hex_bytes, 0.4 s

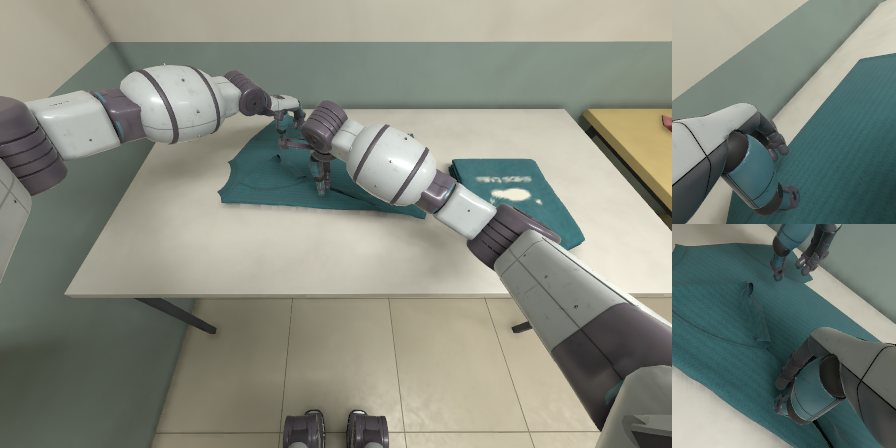R -45 592 534, 1 95 -30, 0 30 95, 10, tips 21 43 153, 30 73 155, 6 73 154. L -148 552 752, 7 99 13, -47 15 -87, 50, tips 22 -22 153, 30 -93 155, 6 -93 154. Base. Head 0 56. Camera 1437, 0 83 56, 100 0 0

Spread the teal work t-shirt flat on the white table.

7A584B8927F07F97FEEA2800800800800800800800800800800800800800800800936800800800800800800800800800800800800800800
